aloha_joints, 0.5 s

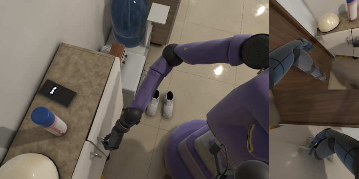R joints 39 44 -61 78 18 -21 -13, 588 -326 853, 59 -39 -71, 55 83 0, 3, tips 17 28 105, 26 47 106, 7 47 106. L joints 113 6 -87 92 74 -92 85, 473 -43 1251, 0 0 -100, -100 0 0, 83, tips 17 11 104, 26 -92 107, 7 -92 107. Torso joints 435. Camera 571 -144 1841, -20 -32 -93, -87 49 2
[1.979, 0.109, -1.522, 1.614, 1.288, -1.601, 1.492, 1.00, 0.017, 0.011, 0.104, 0.026, -0.092, 0.107, 0.007, -0.092, 0.107, 0.683, 0.772, -1.066, 1.353, 0.313, -0.364, -0.223, 0.04, 0.017, 0.028, 0.105, 0.026, 0.047, 0.106, 0.007, 0.047, 0.106, 0.435]

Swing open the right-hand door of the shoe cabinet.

[1.979, 0.109, -1.521, 1.615, 1.288, -1.602, 1.493, 1.00, 0.017, 0.011, 0.104, 0.026, -0.092, 0.107, 0.007, -0.092, 0.107, 0.592, 0.906, -1.122, 1.613, 0.298, -0.297, -0.268, 0.00, 0.018, 0.040, 0.102, 0.026, 0.039, 0.103, 0.007, 0.043, 0.105, 0.435]
